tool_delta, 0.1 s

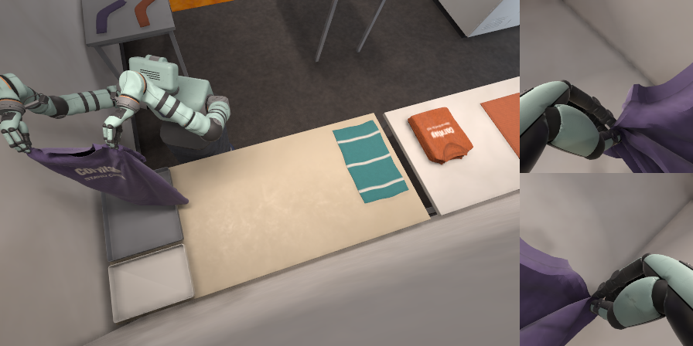R -692 704 327, 20 70 -68, 20 -71 -67, 0, tips 17 38 103, 19 49 106, 5 41 103. L -431 704 346, -16 70 -69, 16 71 68, 0, tips 13 -36 102, 18 -49 105, 3 -48 105. Base. Camera 1430, 2 94 34, 100 -3 0

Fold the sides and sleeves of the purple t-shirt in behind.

R483490491500502499500t501528483i496474487m500493496 L524511490500499499500t505473484i498523489m501510495 B500500500
